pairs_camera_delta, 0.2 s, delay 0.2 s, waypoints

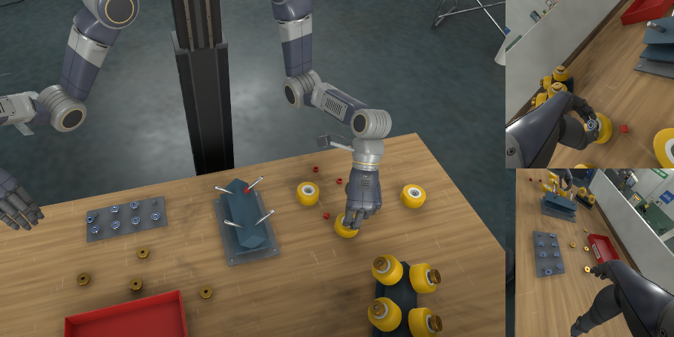R -514 81 874, 1 65 76, 86 38 -33, 96, tips 15 -12 123, 21 106 124, 4 106 125, -13 107 122, -28 104 102. L 237 120 978, -2 67 75, 10 -74 66, 16, tips 15 -31 125, 24 -62 125, 6 -63 125, -10 -43 56, -22 -42 51. Base. Camera 870, 0 -65 -76

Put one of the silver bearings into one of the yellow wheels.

R: position x=+0 y=+0 z=+0 | L: position x=+0 y=+0 z=+0 rotation rx=-0.1 ry=+0.4 rz=-0.3 grip=+5 thumb thumb_x=+0 thumb_y=+3 thumb_z=+0 index index_x=+0 index_y=-3 index_z=+0 middle middle_x=+0 middle_y=-3 middle_z=+0 ring ring_x=+0 ring_y=+0 ring_z=+0 little little_x=+0 little_y=+0 little_z=+0 | base forward=+0 left=+0 turn_left=+0.0
